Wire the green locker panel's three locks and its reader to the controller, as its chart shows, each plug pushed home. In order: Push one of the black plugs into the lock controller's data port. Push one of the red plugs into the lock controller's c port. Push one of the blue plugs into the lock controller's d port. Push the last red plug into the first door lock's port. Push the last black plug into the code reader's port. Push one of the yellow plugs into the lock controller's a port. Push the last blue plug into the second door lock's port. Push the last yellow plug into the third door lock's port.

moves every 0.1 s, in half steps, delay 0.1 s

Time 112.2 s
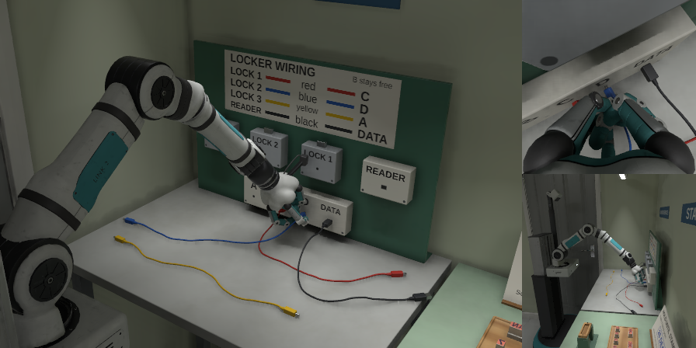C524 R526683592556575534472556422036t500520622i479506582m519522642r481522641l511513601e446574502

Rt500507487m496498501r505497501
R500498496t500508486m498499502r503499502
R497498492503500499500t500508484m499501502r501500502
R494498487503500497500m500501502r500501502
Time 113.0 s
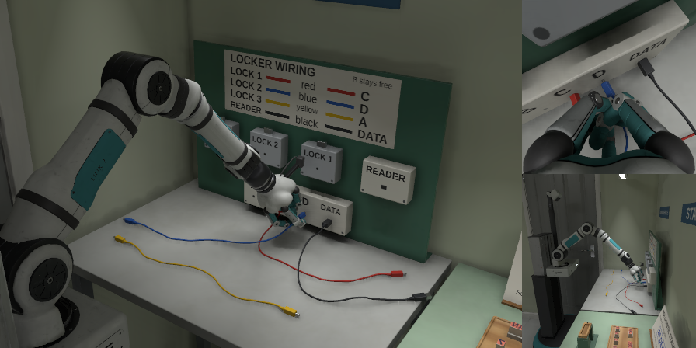C524 R524682589557574536473558423032t500520622i479506582m515521646r485521646l511513601e445572500

R494498493t500508486
Rt500508485
hold
Rt500507489
Rm496495500r503495500
hold
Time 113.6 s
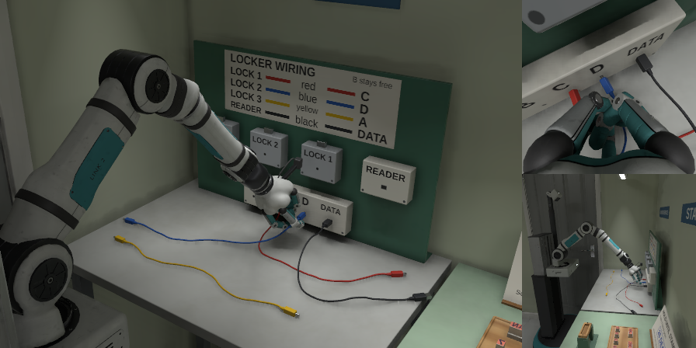C524 R523683588558573536474559424032t500520621i479506582m515521647r485521647l511513600e444571500

Rt500507488m496495500r504495500
Rt500507487m496495500r504495500
Rt500508485m496495500r504495500
Rt500508486m497495500r504495500
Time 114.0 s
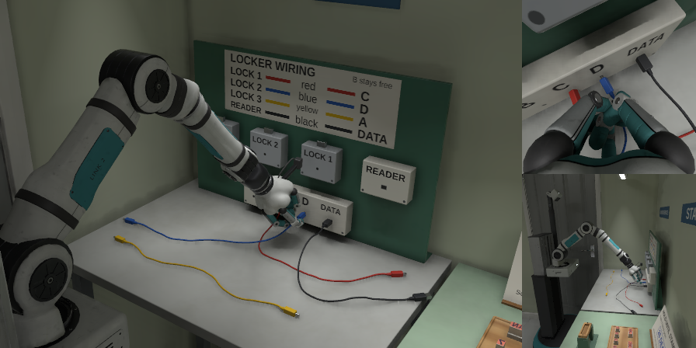C524 R523683588558573536474559424023t500519622i479506582m511516647r488516648l511513601e444571500

Rt500507489m497495500r504495499
R501498498m496495499r505494498
Rm496495499r506493497
Rt500507488m495495499r506493497
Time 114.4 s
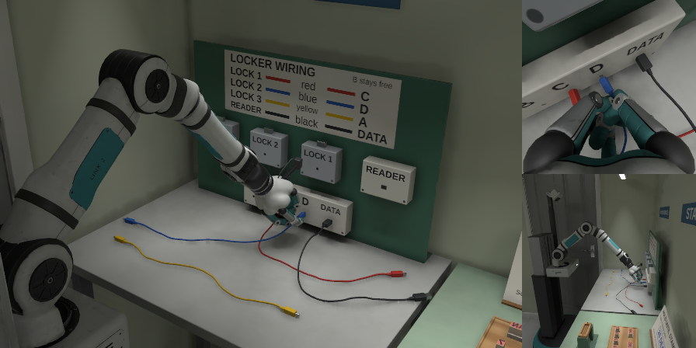C524 R523683588558573536473559424017t500519622i479506582m510511649r491511648l511513601e444571499

Rt500508487m494496498r507492496
Rt500508485r507493495
hold
Rr507495496
R502496505t500507488m494498498
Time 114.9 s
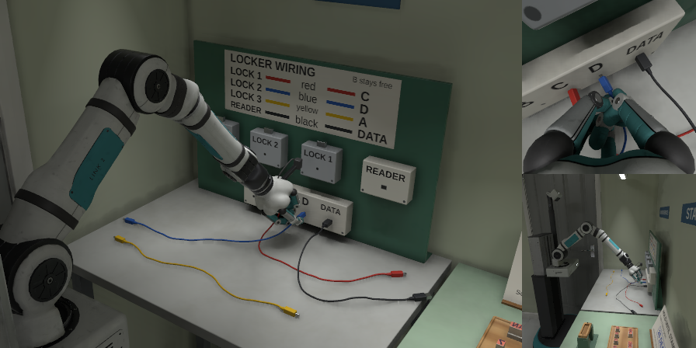C524 R523683587558573536473559423014t500520621i479506582m510509649r491509648l511513600e444571499

R503494508t500507489
R505494510
R507496509
R509496510t500508487
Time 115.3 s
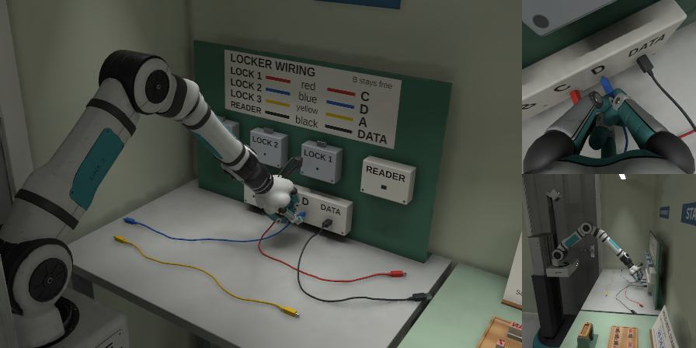C524 R523682589557573536473558423015t500519622i479506582m510511650r492510648l511513600e445571500

R510496513t500508486m494495497
Rt500508484r506493496
Rt500508485
Rt500507488
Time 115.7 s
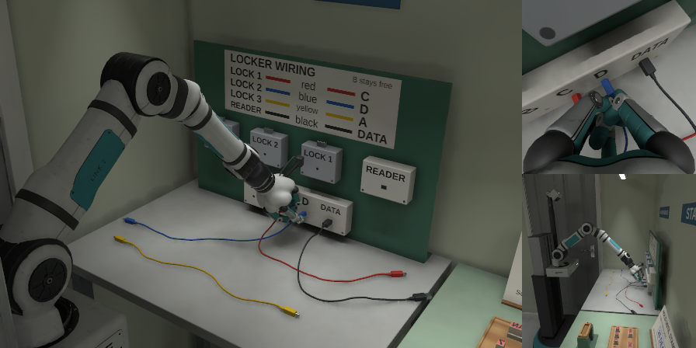C524 R524682590557574536473558423017t500520621i479506582m510513650r492511648l511513600e445572501

Rt500507489m494493496
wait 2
R500496494
R494496487
R496496488
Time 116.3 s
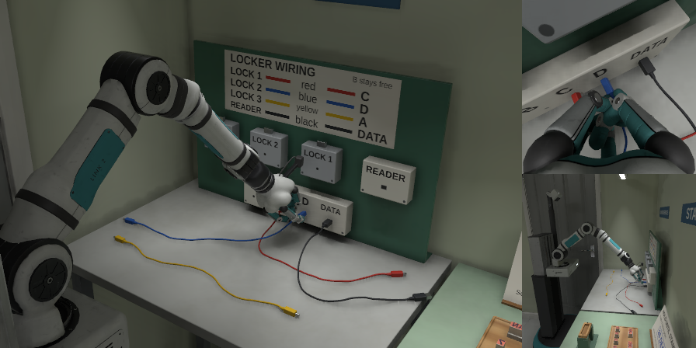C524 R524682589557573536473559423014t500519622i479506582m509510649r491508648l511513600e445572500

Rt500508484m494497497r507498497
Rt500507488m494499498
Rt500507489r507500498
Rt500507489m504505501r496505501
hold
